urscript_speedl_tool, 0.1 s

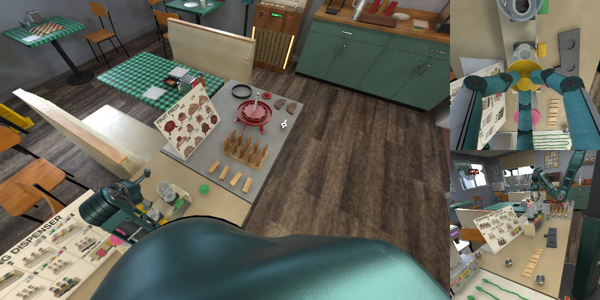R -302 619 186, 1 100 1, 42 1 -91, 16, tips 0 -16 151, 14 8 152, -14 8 152. Base. Head -25 55. Camera 923, 0 82 57, 100 0 0

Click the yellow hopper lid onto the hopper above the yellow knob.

speedl(in_tool([-0.002, 0.005, 0.006, 0.00, 0.00, 0.00]), a=5)
rq_move(253)
set_thumb([0.000, 0.000, 0.000])
set_index([0.000, 0.000, 0.000])
set_middle([0.000, 0.000, 0.000])
set_base([0.000, 0.000, 0.00])
set_head([0.00, 0.00])
